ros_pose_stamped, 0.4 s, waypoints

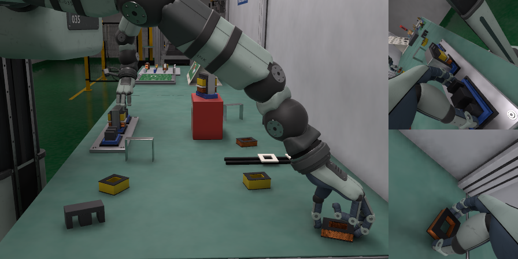R 673 -190 16, 0 0 -100, 99 -14 0, 50, tips 13 7 105, 20 70 105, 5 70 106, -8 34 56. L 35 420 47, 0 -3 -100, -25 97 -2, 64, tips 13 2 105, 20 -75 105, 5 -75 105, -9 -36 47. Base. Camera 568 -831 342, -21 94 -26, 98 22 1
right_pose: {position: {x: 0.6725, y: -0.1899, z: 0.0157}, orientation: {x: 0.755, y: 0.655, z: -0.001, w: 0.000}}
right_gripper: {position: 0.0502}
right_thumb: {thumb_x: 0.0129, thumb_y: 0.0073, thumb_z: 0.1049}
right_index: {index_x: 0.0197, index_y: 0.0700, index_z: 0.1055}
right_middle: {middle_x: 0.0050, middle_y: 0.0701, middle_z: 0.1056}
right_ring: {ring_x: -0.0083, ring_y: 0.0337, ring_z: 0.0559}
left_pose: {position: {x: 0.0352, y: 0.4195, z: 0.0470}, orientation: {x: 0.124, y: -0.992, z: 0.013, w: 0.003}}
left_gripper: {position: 0.0640}
left_thumb: {thumb_x: 0.0132, thumb_y: 0.0017, thumb_z: 0.1053}
left_index: {index_x: 0.0200, index_y: -0.0748, index_z: 0.1053}
left_middle: {middle_x: 0.0050, middle_y: -0.0750, middle_z: 0.1054}
left_ring: {ring_x: -0.0087, ring_y: -0.0360, ring_z: 0.0471}
base: {forward: 0.0000, left: 0.0000, turn_left: 0.000}

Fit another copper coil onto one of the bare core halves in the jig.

right_pose: {position: {x: 0.6725, y: -0.1897, z: 0.0148}, orientation: {x: 0.755, y: 0.655, z: -0.001, w: 0.001}}
right_gripper: {position: 0.0320}
right_thumb: {thumb_x: 0.0137, thumb_y: 0.0202, thumb_z: 0.1030}
right_index: {index_x: 0.0198, index_y: 0.0633, index_z: 0.1046}
right_middle: {middle_x: 0.0050, middle_y: 0.0623, middle_z: 0.1040}
right_ring: {ring_x: -0.0083, ring_y: 0.0337, ring_z: 0.0539}
left_pose: {position: {x: 0.0352, y: 0.4195, z: 0.0550}, orientation: {x: 0.126, y: -0.992, z: 0.011, w: 0.001}}
left_gripper: {position: 0.0803}
left_thumb: {thumb_x: 0.0131, thumb_y: 0.0102, thumb_z: 0.1034}
left_index: {index_x: 0.0200, index_y: -0.0848, index_z: 0.1054}
left_middle: {middle_x: 0.0051, middle_y: -0.0850, middle_z: 0.1054}
left_ring: {ring_x: -0.0087, ring_y: -0.0350, ring_z: 0.0511}
base: {forward: 0.0001, left: -0.0001, turn_left: 0.000}
